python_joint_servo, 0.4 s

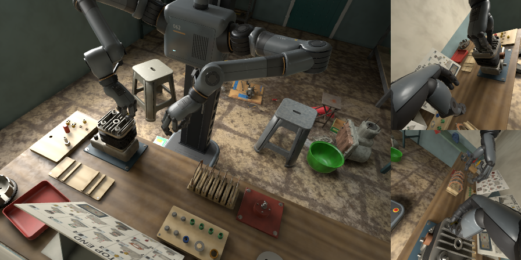R joints 107 69 -106 119 121 -37 -27, 501 -76 201, -1 -8 -100, 17 98 -8, 3, tips 17 37 123, 24 56 124, 6 57 124, -14 43 57. L joints 76 90 -76 138 72 -47 40, 505 144 244, 0 0 -100, -83 57 0, 47, tips 17 -15 124, 26 -78 125, 6 -78 125, -13 -40 66. Torso joints 686. Base. Camera 1014 399 832, -65 -24 -72, -43 90 9
right.servo_j([1.859, 1.212, -1.853, 2.080, 2.108, -0.643, -0.477])
right.gripper.move(0.003)
right.move_thumb(0.017, 0.037, 0.123)
right.move_index(0.024, 0.056, 0.124)
right.move_middle(0.006, 0.057, 0.124)
right.move_ring(-0.014, 0.043, 0.057)
left.servo_j([1.320, 1.577, -1.325, 2.402, 1.253, -0.818, 0.702])
left.gripper.move(0.047)
left.move_thumb(0.017, -0.015, 0.124)
left.move_index(0.026, -0.078, 0.125)
left.move_middle(0.006, -0.078, 0.125)
left.move_ring(-0.013, -0.040, 0.066)
torso.move(0.686)
base.move(0.000, 0.000, 0.000)

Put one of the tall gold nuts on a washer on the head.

right.servo_j([2.090, 1.189, -2.185, 2.252, 1.481, -0.436, 0.569])
right.gripper.move(0.000)
right.move_thumb(0.019, 0.056, 0.116)
right.move_index(0.023, 0.047, 0.120)
right.move_middle(0.006, 0.050, 0.121)
left.servo_j([1.319, 1.575, -1.326, 2.400, 1.252, -0.818, 0.702])
left.move_thumb(0.016, -0.015, 0.124)
left.move_index(0.026, -0.079, 0.125)
left.move_middle(0.006, -0.079, 0.125)
